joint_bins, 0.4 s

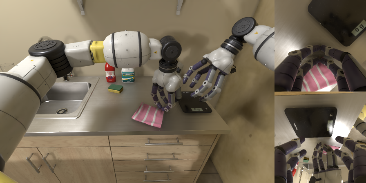R joints 99 13 -81 51 -63 95 21, 841 -34 1037, -18 44 -88, -93 -37 0, 120, tips 30 -72 235, 29 73 235, -29 72 235, -29 -72 235. L joints 103 23 -93 88 -85 87 -51, 773 101 940, 15 -4 -99, -44 -90 -3, 0, tips 29 12 235, 29 -12 235, -29 -14 235, -29 13 234. Torso joints 521. Camera 154 33 1408, 79 31 -54, 37 -93 0

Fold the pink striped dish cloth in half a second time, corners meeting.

128 128 128 128 128 128 128 152 128 128 128 128 128 128 128 128 128 128 128 128 128 128 128 128 128 128 128 0 128 125 128 128 130 128 128 130 127 128 125 127 128
